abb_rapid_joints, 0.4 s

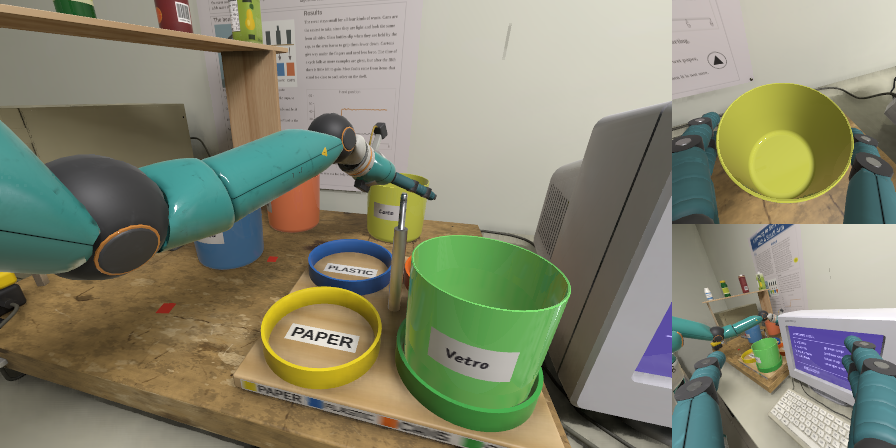R joints 8 30 51 119 -65 89 -125, 346 -343 304, 54 84 -7, 83 -55 -13, 126, tips 0 -75 146, 12 74 147, -12 74 147. L joints 55 21 -4 58 -153 41 -95, 775 244 106, 85 -16 -50, -19 -98 0, 126, tips 0 77 144, 12 -77 145, -12 -77 145. Torso joints 473. Base. Head 30 23. Camera 188 47 281, 80 46 -39, 50 -86 0
T_ROB_R: MoveAbsJ [8.2,30.2,50.7,119.4,-65.5,89.4,-124.9], vmax, fine, tool0;
T_ROB_R: g_MoveTo 126.1;
T_ROB_R: Set_thumb [0.0,-74.9,145.6];
T_ROB_R: Set_index [11.5,73.6,146.7];
T_ROB_R: Set_middle [-11.5,73.6,146.7];
T_ROB_L: MoveAbsJ [54.7,21.3,-3.7,58.0,-153.2,41.0,-94.9], vmax, fine, tool0;
T_ROB_L: g_MoveTo 126.1;
T_ROB_L: Set_thumb [0.0,77.0,144.4];
T_ROB_L: Set_index [11.5,-77.0,145.3];
T_ROB_L: Set_middle [-11.5,-76.8,145.4];
Set_torso [473.3];
Set_base [0.0,0.0,0.0];
Set_head [30.2,23.0];

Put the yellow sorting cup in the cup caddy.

T_ROB_L: MoveAbsJ [54.7,21.3,-3.7,58.1,-153.3,41.1,-94.8], vmax, fine, tool0;
T_ROB_L: g_MoveTo 120.7;
T_ROB_L: Set_thumb [0.0,72.3,145.1];
T_ROB_L: Set_index [11.5,-66.2,146.5];
T_ROB_L: Set_middle [-11.5,-64.0,146.6];
Set_base [-0.2,0.2,0.0];
Set_head [30.2,22.9];
